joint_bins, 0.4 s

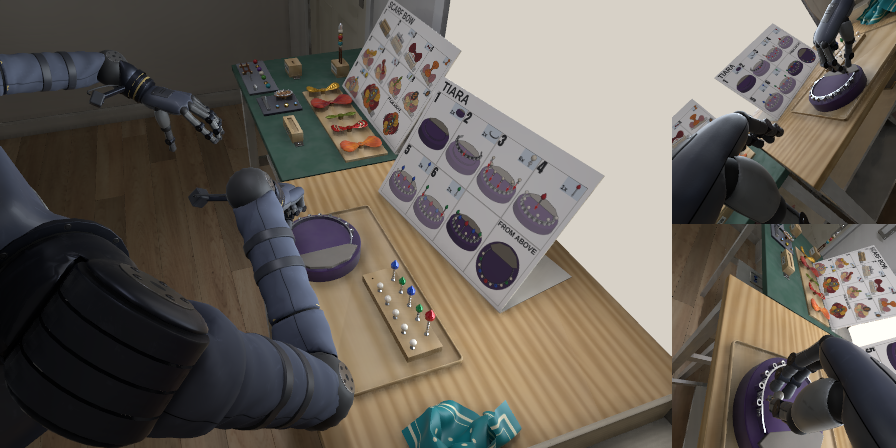R joints 32 7 -54 103 6 -79 24, 508 59 89, 16 -8 -98, 84 54 10, 4, tips 15 38 124, 24 57 125, 7 57 125, -10 41 59, -21 41 54. L joints 58 69 -72 75 142 -57 -86, 547 366 145, 15 -31 -94, -41 84 -35, 96, tips 15 12 123, 21 -106 124, 4 -106 125, -13 -107 122, -28 -104 102. Torso joints 772. Base. Camera 7 -477 738, 59 47 -66, 63 -78 1

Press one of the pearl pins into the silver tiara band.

127 128 128 127 127 130 128 0 128 128 128 128 128 128 128 128 128 128 128 128 128 128 128 128 128 128 128 128 128 128 255 128 128 128 128 128 128 128 128 128 128 128 128 128 128 128 128 128 128 128
